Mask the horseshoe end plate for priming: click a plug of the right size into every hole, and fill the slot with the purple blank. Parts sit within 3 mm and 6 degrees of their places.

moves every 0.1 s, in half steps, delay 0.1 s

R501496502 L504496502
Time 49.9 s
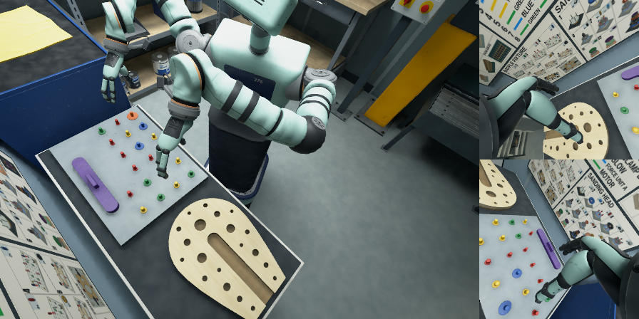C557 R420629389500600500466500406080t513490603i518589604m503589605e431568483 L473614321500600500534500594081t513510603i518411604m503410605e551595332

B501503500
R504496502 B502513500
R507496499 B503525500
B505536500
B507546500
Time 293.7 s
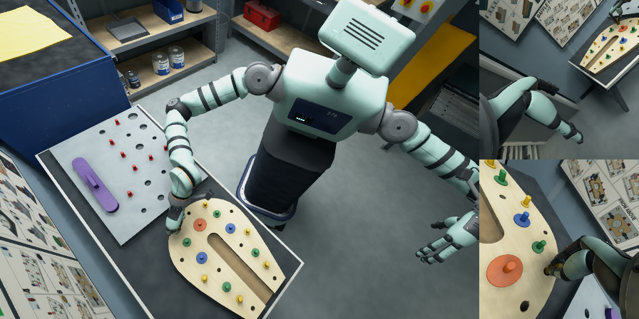C557 R473684298500600500462500407003t512530605i517546606m503548606e463647391 L627618278500600500571500571081t513510603i518411604m503410605e696620316

R501508502m500496498
R501508502
R501508502
R501506502m501494497
R500504503
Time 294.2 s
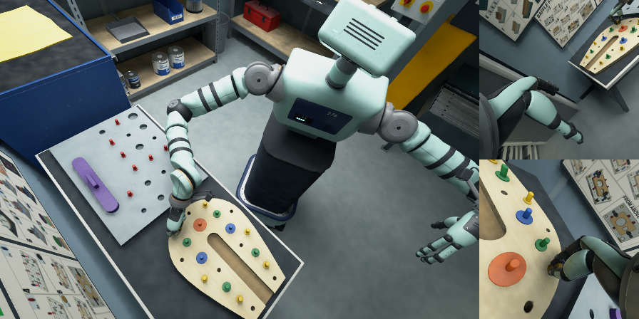C557 R473687298500600500462500407003t512530605i517545606m503548605e464648392 L627618278500600500571500571081t513510603i518411604m503410605e696620316

R498502501
Rt499510497i500496499m500496499
hold
Rm500495498
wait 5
R500502503
R501504502
R501506502
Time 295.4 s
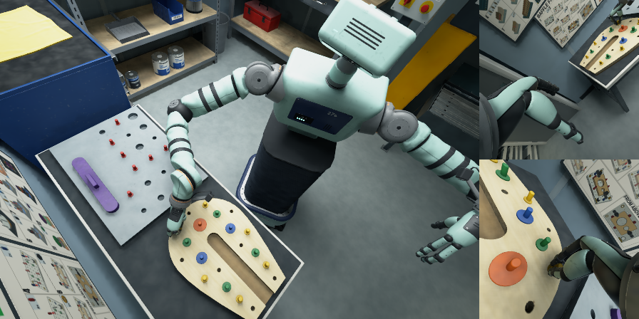C557 R473688298500600500462500407003t512530605i518544606m503547605e464649392 L627618279500600500571500571081t513510603i518411604m503410605e696621316

R500506503i500498499m501497499
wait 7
R500502503
R500498503
R500496503
R500494503
Rm500495498
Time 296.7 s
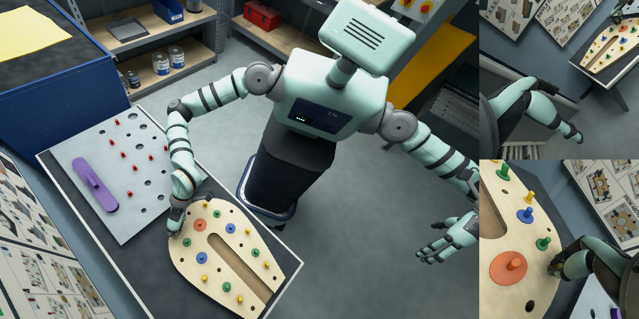C557 R473687298500600500462500407003t512530605i518545606m504548606e464649392 L627618278500600500571500571081t513510603i518411604m503410605e696621316

Rt500507498
R501494502
hold
Rm500494497
Rt500508497m500493497
Rt500510497i499496499
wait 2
Rm501494497
hold
Rt500508498i500497499m501495498
Rt500503499i500499499m500498499
Rt500499500i500501500m499500500
Rt500499500m499501500
Rt500498500i500502500m500502500
Rt500498500i500503500m500503500
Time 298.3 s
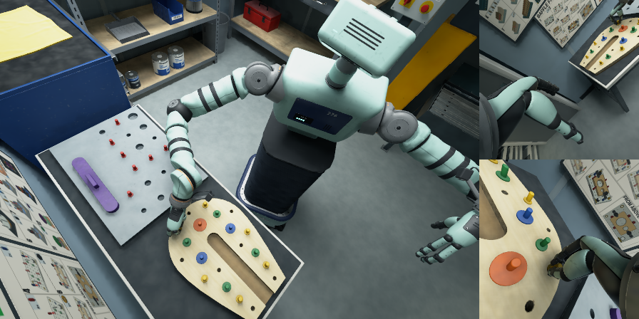C557 R473687298500600500462500407007t513529605i518547606m502549606e464648392 L627618278500600500571500571081t513510603i518411604m503410605e696620316

Rt500495500i500506500m500505500
Rt500491499i500512499m500509499
Ri500511499m501508499
hold
Ri500503500
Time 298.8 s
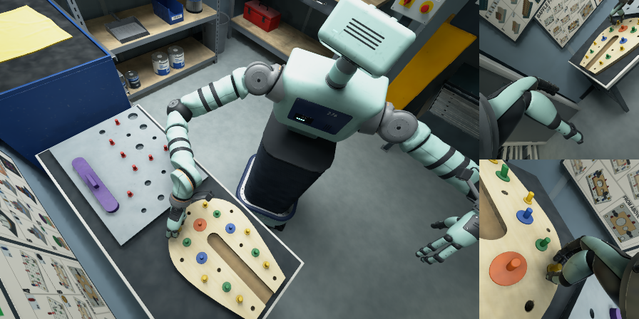C557 R473687298500600500462500407025t513520604i518558605m503558605e464648392 L627618278500600500571500571081t513510603i518411604m503410605e696620316

hold
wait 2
R500488503
R500478503
R500468503
R499460506
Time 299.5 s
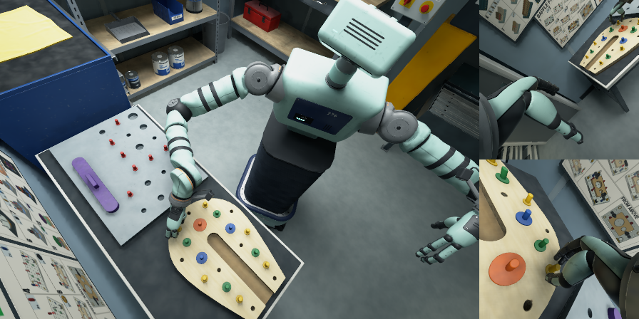C557 R473685298500600500462500407028t512519604i518560605m503560605e463647392 L627618278500600500571500571081t513510603i518411604m503410605e696620316

R493456521500502500500
R487456541500506500500
R480466565500510500500
R475480581500512500500
R472492591502514499500
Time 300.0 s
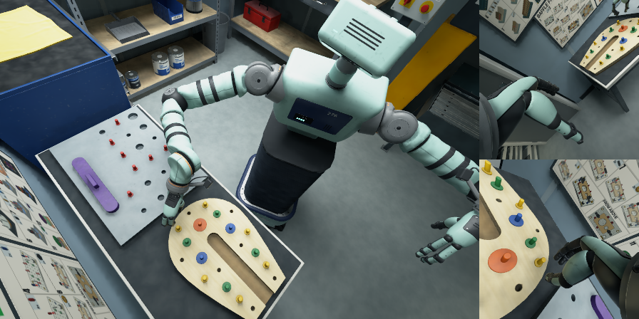C557 R470675306500600500458500409028t512519604i518560605m503560605e459640399 L627618278500600500571500571081t513510603i518411604m503410605e696620316

R469498596502516499500
R467502597502516499500e495448591
R467502597500514500500
R467500597501514502500
R469500596503516500500e516430579 Le498500497
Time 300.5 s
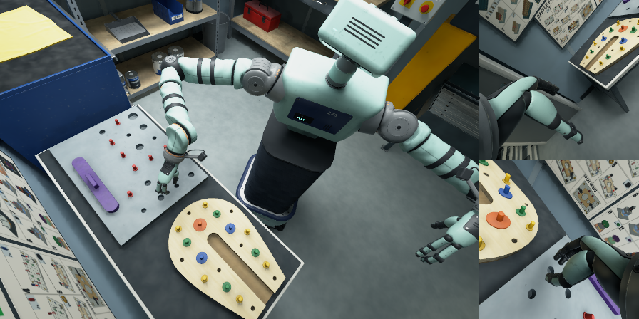C557 R462675332500600499446499416028t512519604i518560605m503560605e456625425 L627618278500600500571500571081t513510603i518411604m503410605e696621316

R470498598502514499500e525480587 Le498500497
R470496600502514499500e535528600
R469494603503516500500
R469496603501516502500
R470504595501514502500
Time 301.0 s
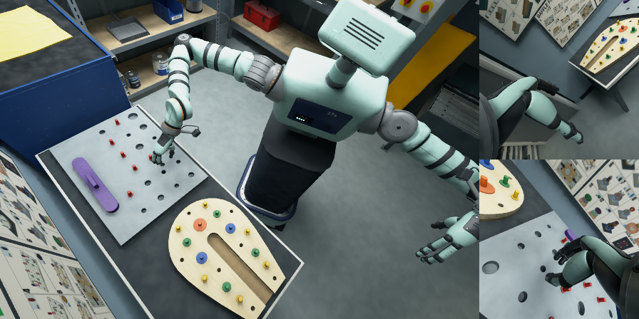C557 R454674358501600500435500424028t513519604i518560605m503560605e465623451 L627618278500600500571500571081t513510603i518411604m503410605e696621316

R472512583503514500500
R477522564503512500500
R485528542501508502500
R493526523
R499518508
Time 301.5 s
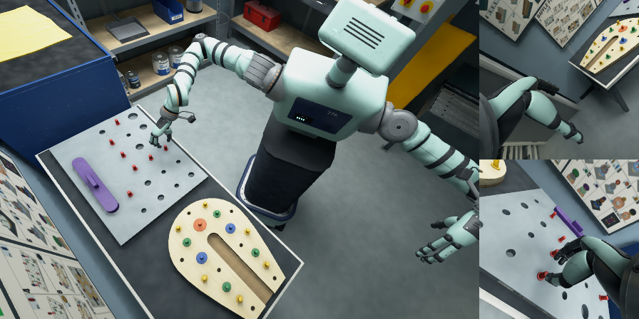C557 R447679378501600500428500431028t513519604i518560605m503560605e478630467 L627618278500600500571500571081t513510603i518411604m503410605e696621316

R501510502
hold
hold
hold
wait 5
R501502502
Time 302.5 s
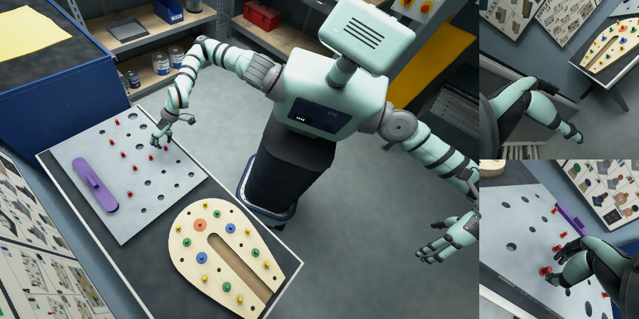C557 R447682378500600500427500431028t513519604i518560605m503560605e479631467 L627618278500600500571500571081t513510603i518411604m503410605e696621316

R502508503
R500510503
R500512503
R501512502
R503512500
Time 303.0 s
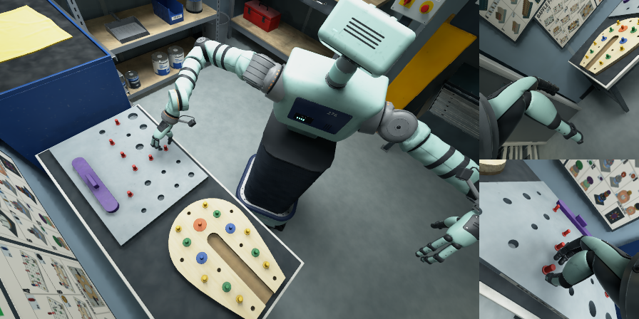C557 R447686379500600500427500431028t513519604i518560605m503560605e479634467 L627618278500600500571500571081t513510603i518411604m503410605e696621316

R503508500
R501504502
hold
hold
R501498502t500503500i500498500m500497500
Rt500505500i500496500m500495500
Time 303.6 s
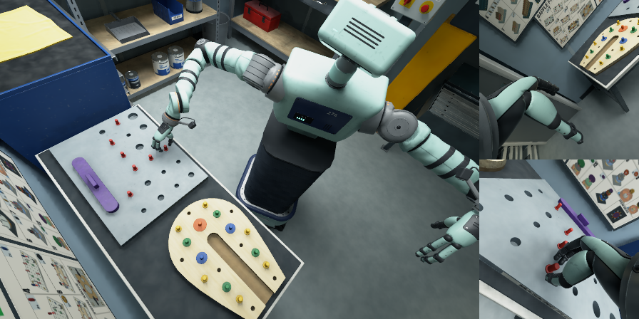C557 R447688379500600500427500431028t513519604i518560605m503560605e480635467 L627618278500600500571500571081t513510603i518411604m503410605e696621316

Ri500496500
Rt500504500i500496500m500495500
Rt500503500i500496500m500495500
Rt500503500i500496500m500495500
Rt500503500i500496500m500495500
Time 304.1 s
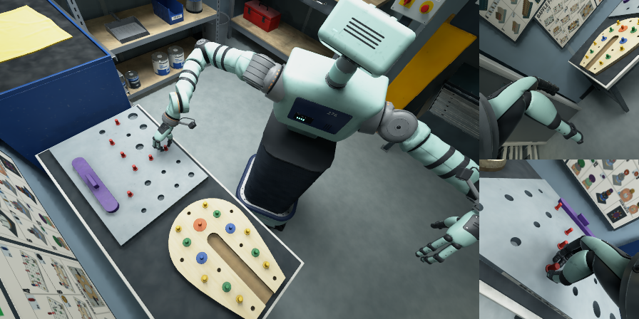C557 R447688379500600500427500431015t513525604i518554605m503552605e480635467 L627618278500600500571500571081t513510603i518411604m503410605e696621316

Rt500504500i500495500m500495500
Rt500504500i500495500m500495500
Rt500504500i500495500m500495500
Rt500499500i500499500m500495500
Rt500503499i500498499m500500499
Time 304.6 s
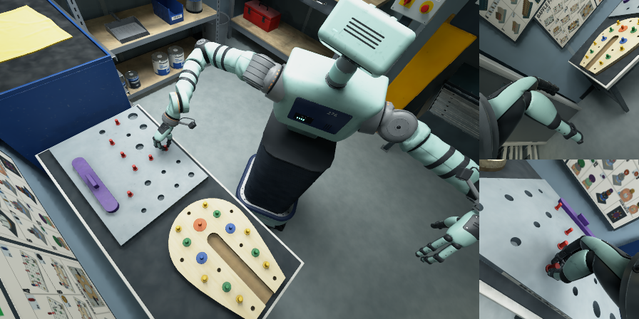C557 R447688379500600500427500431006t513528605i518549606m503545606e480635467 L627618278500600500571500571081t513510603i518411604m503410605e696621316

Rt501508497i499495498m500500498
Ri500496499m500501499
Rt500506499m500499500
Rm500498500
Rt500504499e506520498
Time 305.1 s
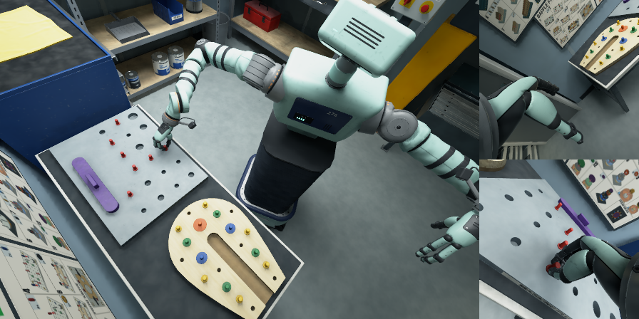C557 R447688379500600500427500431005t513530604i518549606m503546605e480635467 L627618278500600500571500571081t513510603i518411604m503410605e696621316

Ri499496498e514540499
R501496502e515542496
R501490502e508522497
R501482502t501506498
R500480503
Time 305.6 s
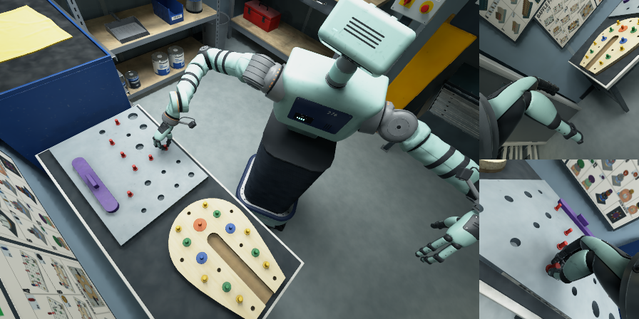C557 R447686379500600500427500431005t513529604i518548605m503545605e482641467 L627618278500600500571500571081t513510603i518411604m503410605e696620316

R498478501i500496499
R498472501i500495499
R502466499
R508458491500498500500
R520452480500494500500t501506498i499495498
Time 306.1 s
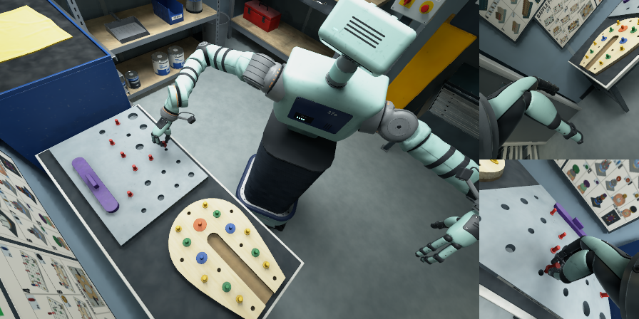C557 R447679378500600500427500431005t513529604i518548606m503545605e481638467 L627618278500600500571500571081t513510603i518411604m503410605e696621316

R539456459500492500500t501507498
R554464440500488500500
R561478429500484500500m500498499
R563492428499484498500
R563498428499484498500i500494498
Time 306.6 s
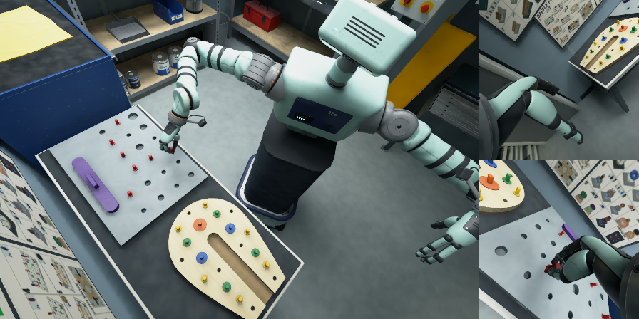C557 R460671363500600501435500424004t513530604i517548605m503545605e470629457 L627618278500600500571500571081t513510603i518411604m503410605e696620316

R564500429499482498500
R566498428499482498500
R564496429499484498500e464458399 Le498502497
R560494430497486500500e475526407
R561496429497486500500e485584407
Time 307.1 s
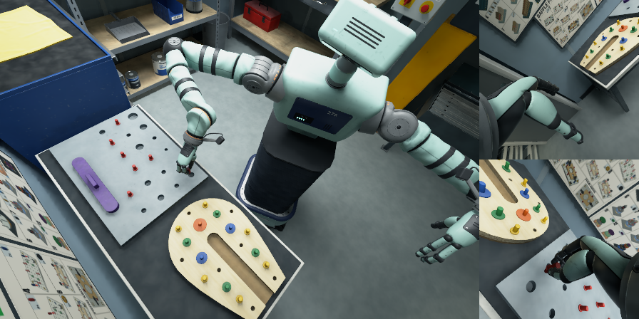C557 R476671343499600501447501415004t513530604i518548605m503545605e458617433 L627618278500600500571500571081t513510603i518411604m503410605e696620316

R566498425499482498500e496592401
R567500427499482498500e508580397
R570496427499482498500
R576494425499482498500
R576494425499482498500
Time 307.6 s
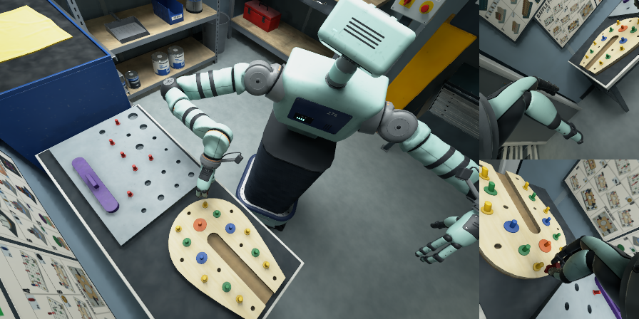C557 R495671322500600501461501408004t513530604i518548605m503545605e458637405 L627618279500600500571500571081t513510603i518411604m503410605e696621316

R573496427499484498500
R568496428497484500500
R562496431497484500500
R561496429499484498500
R560498427499484498500
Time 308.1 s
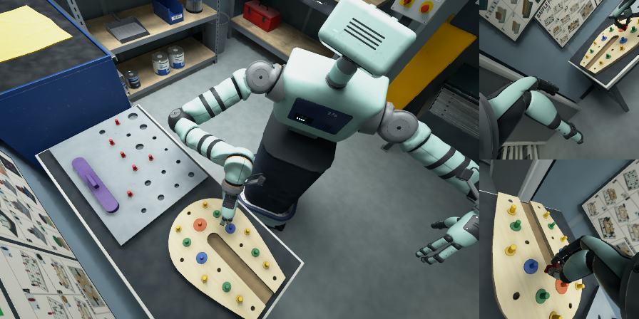C557 R515671300500600501478501403004t513530604i518548605m503545605e470646374 L627618278500600500571500571081t513510603i518411604m503410605e696620316

R550510438497486500500
R540522451497488500500
R526532469498492497500
R513538487498496497500
R503534498
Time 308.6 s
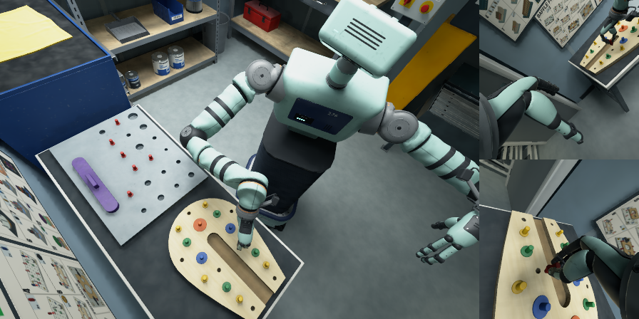C557 R525677287500600501487501401004t513530604i518548605m503545605e479649364 L627618278500600500571500571081t513510603i518411604m503410605e696620316

R499522498
R499510498
hold
R500498503
hold
hold
